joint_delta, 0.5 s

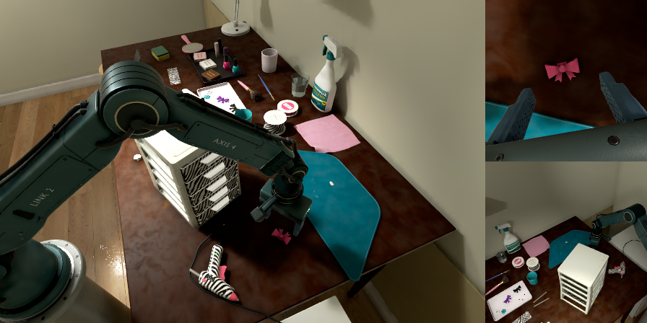R joints 48 52 87 0 42 -36, 353 -398 830, 0 1 -100, 21 98 1, 75. Camera 3 -464 1463, 60 28 -75, 39 -92 -4

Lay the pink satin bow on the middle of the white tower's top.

R502519490502488497500
